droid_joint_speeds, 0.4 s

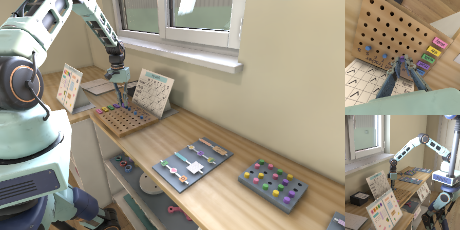R joints -62 53 -3 80 3 46 -3, 319 511 845, 0 0 -100, -87 49 0, 14. Torso joints 380. Base. Camera 204 -481 1281, 33 82 -48, 92 -38 -2

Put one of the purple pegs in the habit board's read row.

[-0.02, 0.08, 0.01, -0.06, -0.02, -0.02, -0.02, 0.94, 0.000, 0.000, 0.000, 0.000]
